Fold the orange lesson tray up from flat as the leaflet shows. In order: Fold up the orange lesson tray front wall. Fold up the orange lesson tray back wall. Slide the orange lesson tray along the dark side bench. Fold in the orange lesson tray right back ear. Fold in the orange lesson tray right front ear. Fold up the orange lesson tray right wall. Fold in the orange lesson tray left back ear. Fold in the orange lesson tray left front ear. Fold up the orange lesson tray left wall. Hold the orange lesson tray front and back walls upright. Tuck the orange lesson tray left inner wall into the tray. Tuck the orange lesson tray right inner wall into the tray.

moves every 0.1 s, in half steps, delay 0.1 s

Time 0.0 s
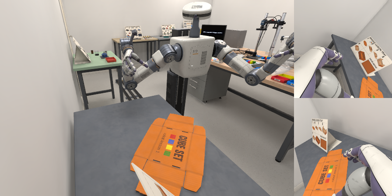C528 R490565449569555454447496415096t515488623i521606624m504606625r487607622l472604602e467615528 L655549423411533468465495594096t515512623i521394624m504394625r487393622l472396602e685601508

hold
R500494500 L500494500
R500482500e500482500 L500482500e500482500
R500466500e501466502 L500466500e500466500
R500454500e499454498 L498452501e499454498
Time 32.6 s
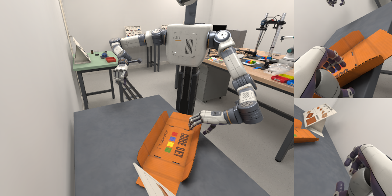C528 R466593459499586449498449414022t517521607i517572607m506543574r490540566l479539560e437557582 L559622397465593515585538463050t515485624i521421625m504421625r488420622l472418609e631590449

hold
R500500500
hold
hold
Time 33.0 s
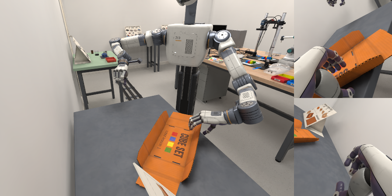C528 R465593459499586448498448414022t517521607i517572607m506543574r490540566l479539560e437557582 L558622397466593515585537463050t515485624i521421625m504421625r488420622l472418609e631590449

R498502496 L499500498
hold
hold
hold
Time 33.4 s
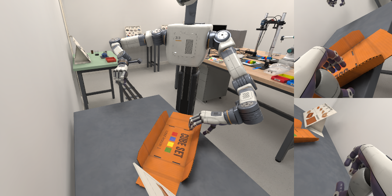C528 R465593459499586448498448414022t517521607i517572607m506543574r490540566l479539560e437557582 L558622397466593515585537463050t515485624i521421625m504421625r488420622l472418609e631590449

Lt500495500i500505500m500505500r500505500l500505500
hold
Lt500495500i500505500m500505500r500505500l500505500
Lt500496500i500505500m500504500r500505500l500505500
Lt500496500i500505500m500504500r500505500l500505500
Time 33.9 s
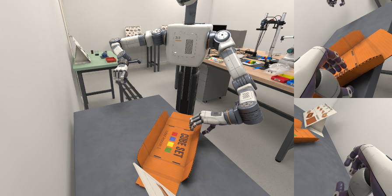C528 R465593459499586448498448414022t517521607i517572607m506543574r490540566l479539560e437557582 L558622397466593515585538463040t515481624i521426625m504426625r488425622l472423609e631590449

Lt500496500i500505500m500504500r500505500l500505500
Lt500496500i500505500m500504500r500505500l500505500
Lt500496500i500505500m500504500r500505500l500505500
Lt500496500i500505500m500504500r500505500l500505500
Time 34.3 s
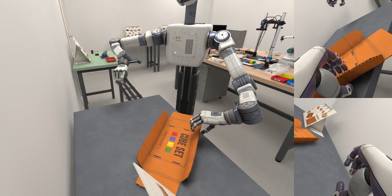C528 R465593459499586448498448414022t517521607i517572607m506543574r490540566l479539560e437557582 L558622397465593515585538463030t515476624i521432625m504431625r488431622l472429609e631590449

Lt500495500i500505500m500504500r500505500l500505500
Lt500495500i500505500m500504500r500505500l500505500
Lt500495500i500505500m500504500r500505500l501505500
Lt499495500i500505500m500504500r500505500l501505500
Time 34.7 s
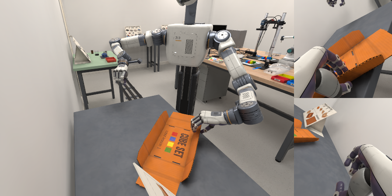C528 R465593459499586448498448414022t517521607i517572607m506543574r490540566l479539560e437557582 L558622397466593515585538463019t516471625i521439625m504436625r488438622l472436609e631590449

Lt499495500i500505500m500504500r500505500l500505500
Lt500495500i500505500m500505500r500505500l500505500
Lt500495500i500506500m500505500r500505500l500505500
Lt500495500i500505500m500505500r500505500l500505500
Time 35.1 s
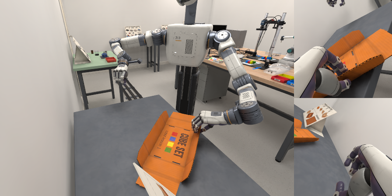C528 R465593459499586448498448414022t517521607i517572607m506543574r490540566l479539560e437557582 L558622397466593515585538463007t515465625i521445626m504441625r488444622l472442609e631590449

Lt500495500m500505500
Lt500499499i500501499m500505500
Lt501492497i499506498m500500499l500504500
L493502514500494500500t502478491i499512495m500503497r500503498
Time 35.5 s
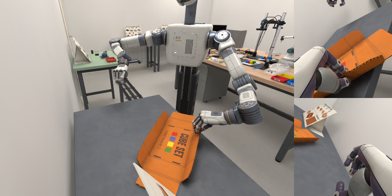C528 R465593459499586448498448414022t517521607i517572607m506543574r490540566l479539560e437557582 L558622397465593515585538463001t515463625i521448626m504447625r487448622l472447609e631590449

L476500545500482500500t504466484i498519492m500506496r501505498
L463500572500472500500t505463481i498521490m501507496r501505498l501502499
L459498583500468500500l501502499
L456498582500468500500i497523489
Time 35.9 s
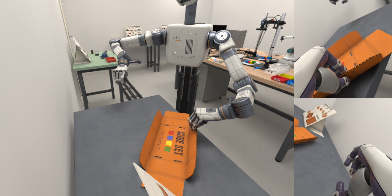C528 R465593458499586448498448414022t517521607i517572607m506543574r490540566l479539560e437557582 L554622405464593511589537473000t515460624i521448626m504448624r488449622l472451609e638596456

L454500576500470500500
L451502575501468502500e530526539
L450500576501468502500e520524537
L447500575501468502500e501530539
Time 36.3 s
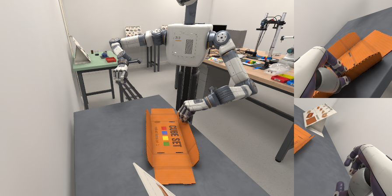C528 R465593459499586448498448414022t517521607i517572607m506543574r490540566l479539560e437558582 L544622421463593502593537495000t516460624i522448626m505448624r488450621l473452609e646604466

L442500573500466500500e479540542
L440502569500466500500e460550549
R500500500 L440502564500464500500
L440500563500464500500
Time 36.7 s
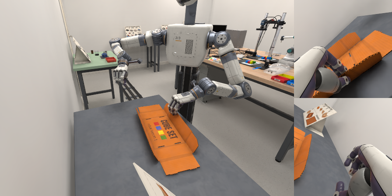C528 R465593459499586448498448414022t517521607i517572607m506543574r490540566l479539560e437558582 L532622437463593493591537518000t516460624i522448626m505448624r488450621l473452609e643612475

L441500560500464500500
L439500556500464500500e415542575
L441502551500464500500e422526557
L442502547499464498500e430512534
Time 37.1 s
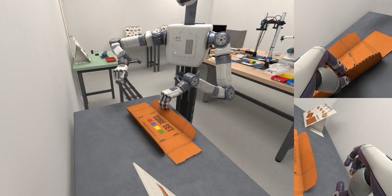C528 R465593459499586448498448414022t517521607i517572607m506543574r490540566l479539560e437558582 L519622449466593484583538541000t516460624i522448626m505448624r488450621l473452609e626623490

L442502542499464498500e429504522
L441500536500464500500e427498512
L443500531500464500500e427492503
L446500525500464500500e425486497
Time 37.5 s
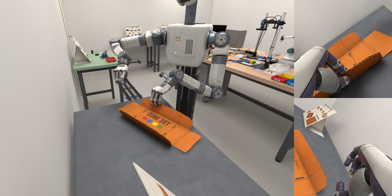C528 R466593459499586448498448414022t517521607i517572607m506543574r490540566l479539560e437558582 L507622458472593475569537562000t516460624i522448626m505448623r488450621l473452609e611624496

L447500523500464500500t503466482i497524488m500506498r501504498l499500500e422484501
L458500518500472500500e434484504
L478498509500486500500e465490504
Le489496500
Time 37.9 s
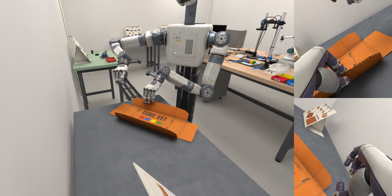C528 R465593459499586448498448414022t517521607i517572607m506543574r490540566l479539560e437558582 L497622463479593469552538577000t516460624i521448626m505448624r488450621l472451609e596621496

Ll501501500
hold
hold
Lt502472486i498519491m500504498r500502499e501498491
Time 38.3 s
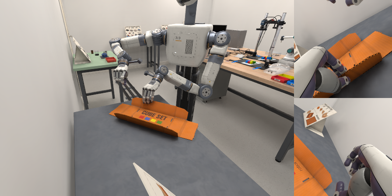C528 R466593459499586448498448414022t517521607i517572607m506543574r490540566l479539560e437558582 L496621463479593469551538578000t516460624i521448626m505448624r488450621l472452609e595621496

L502498499t500489496i499508497m500502499r500501500e501496482
L505490502500498500500t500501500i499499500m500499500r500499500l500499500e500494480
L512478508t500503500i499497500m500497500r500497500l499498500e501492478
L523456514496500502500t500504500i500495500m500495500r500496500l499496500e509488464
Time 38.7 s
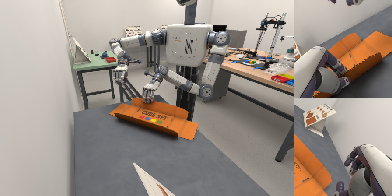C528 R465593459499586448498448414022t517521607i517572607m506543574r490540566l479539560e437558582 L497621463479593468550538578000t516462625i521447626m505448624r488449622l472452609e595620493

L538442512494502502500t500514499i500483499m500487500r500487500l499479500e517488458
L555448487495510504500t500527499i500471500m500476501r500476501l500470501e543494453
R505502496 L569460458497520503500t499525499i500478499m500474501r500472500l502475501e578496447
R531518476 L579472440498526501500t499515500i500486499m499484501l501485500e602492448
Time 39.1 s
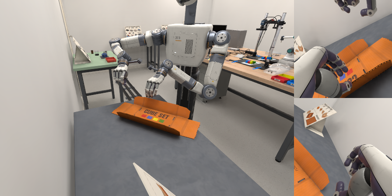C528 R465593459499586448498448414022t517521607i517572607m506543574r490540566l479539560e437558582 L504610464476591466552541575030t516476624i521430626m505433625r488435622l471432610e600618485

R558534458 L582476437498526501500m499492500l501492499e612488457
R570540449 L583480439497526503500l500494499
R570540449500502500500e517552423 L579482440497524503500
R571540448 L580486442497522503500
